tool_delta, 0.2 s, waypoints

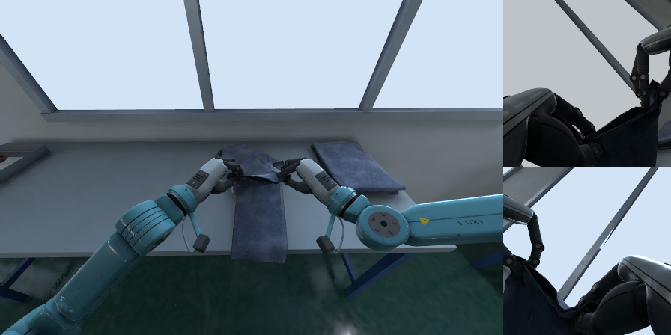R 83 303 324, -50 60 63, -29 -80 53, 0, tips 14 40 125, 21 52 126, 5 51 126. L -40 304 323, 49 63 61, -30 77 -56, 0, tips 18 -44 122, 23 -58 125, 4 -52 123. Base. Head 0 40. Camera 555, 0 64 77, 100 0 0

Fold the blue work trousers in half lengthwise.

R508471501499499500500t505532485i498479490m500489494 L509528502502500500500t500480490i497519492m500505498 B500500500
